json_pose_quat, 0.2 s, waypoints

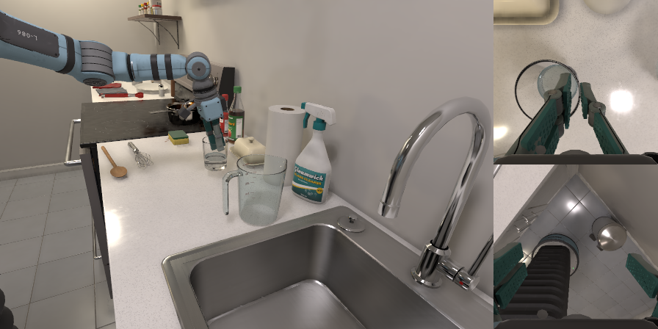R 553 -211 216, 0 0 -100, 0 -100 0, 120. L 335 667 122, 16 21 -96, 68 -73 -4, 11. Camera 643 -69 420, -26 87 -41, 95 30 5
{"right": {"position": [0.553, -0.211, 0.216], "rotation": [0.001, 1.000, 0.001, -0.001], "gripper": 0.120}, "left": {"position": [0.335, 0.667, 0.122], "rotation": [0.068, -0.923, -0.361, -0.114], "gripper": 0.011}}

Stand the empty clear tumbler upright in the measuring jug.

{"right": {"position": [0.553, -0.212, 0.216], "rotation": [0.000, 1.000, 0.001, -0.001]}, "left": {"position": [0.337, 0.665, 0.132], "gripper": 0.000}}
